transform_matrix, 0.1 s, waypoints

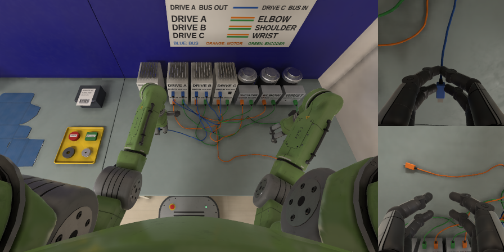R 397 -393 994, 1 0 -100, 1 100 0, 28, tips 18 -22 147, 18 22 147, -18 22 147, -18 -22 147. L 466 131 938, -1 2 -100, -100 -7 1, 0, tips 19 3 146, 18 -6 148, -18 -13 146, -18 13 146. Base. Head 0 62. Camera 108 1 1648, 46 0 -89, 0 -100 0
right matrix: -1.000 0.006 0.014 0.397 0.006 1.000 -0.001 -0.393 -0.014 -0.001 -1.000 0.994; gripper: 0.028; thumb: 0.018 -0.022 0.147; index: 0.018 0.022 0.147; middle: -0.018 0.022 0.147; ring: -0.018 -0.022 0.147
left matrix: 0.071 -0.997 -0.010 0.466 -0.997 -0.071 0.018 0.131 -0.018 0.008 -1.000 0.938; gripper: 0.000; thumb: 0.019 0.003 0.146; index: 0.018 -0.006 0.148; middle: -0.018 -0.013 0.146; ring: -0.018 0.013 0.146
base: 0.000 0.000 0.000
head: 0.002 1.080

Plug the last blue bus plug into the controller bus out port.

right matrix: -1.000 0.005 0.019 0.394 0.005 1.000 -0.001 -0.394 -0.019 -0.001 -1.000 0.995; index: 0.018 0.022 0.146; middle: -0.018 0.023 0.147; ring: -0.018 -0.022 0.146
left matrix: 0.072 -0.997 -0.002 0.463 -0.997 -0.072 0.017 0.130 -0.017 0.001 -1.000 0.940; gripper: 0.001; thumb: 0.019 -0.027 0.125; index: 0.018 0.041 0.109; middle: -0.018 0.030 0.115; ring: -0.018 -0.031 0.115
base: 0.002 0.001 0.000
